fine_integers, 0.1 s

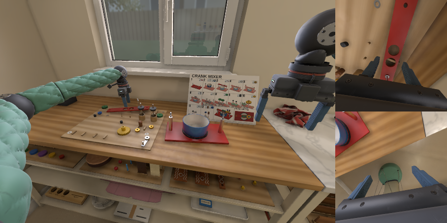R 557 -147 261, 0 0 -100, 0 -100 0, 110. L 824 611 71, 0 -8 -100, 93 36 -2, 62. Base. Camera 146 37 461, 82 33 -48, 37 -93 0
55663,-14655,26146,31393,2,-31,11000,82363,61143,7118,17509,25482,-958,6176,0,0,0

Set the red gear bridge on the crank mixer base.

55637,-14668,26128,31391,0,-28,11000,82301,61378,6103,17479,25512,-925,6176,1,1,1
